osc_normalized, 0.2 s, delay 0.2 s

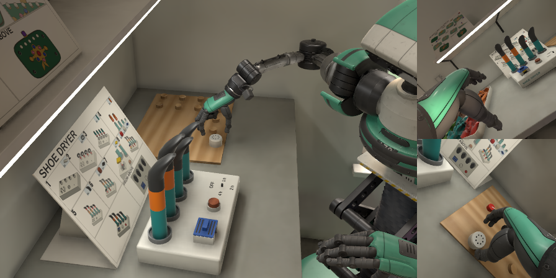R 401 -457 68, 0 0 -100, 91 -42 0, 63, tips 15 8 125, 24 86 126, 6 86 126, -10 41 66, -22 39 59. L 553 245 201, 41 -46 -79, -52 59 -62, 96, tips 15 12 123, 21 -106 124, 4 -106 125, -13 -107 122, -28 -104 102. Base. Camera 1035 565 806, -43 -72 -54, -86 51 1

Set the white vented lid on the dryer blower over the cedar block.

[0.000, -0.001, -0.008, 0.000, 0.000, 0.000, -0.32, 0.000, 0.000, 0.000, 0.000, 0.000, 0.000, 0.000, 0.000, 0.000, 0.000, 0.000, 0.000, 0.000, 0.000, 0.000, 0.000, 0.000, 0.000, 0.000, 0.000, 0.000, -1.00, 0.000, 0.000, 0.000, 0.000, 0.000, 0.000, 0.000, 0.000, 0.000, 0.000, 0.000, 0.000, 0.000, 0.000, 0.000, 0.000, 0.000, 0.000]
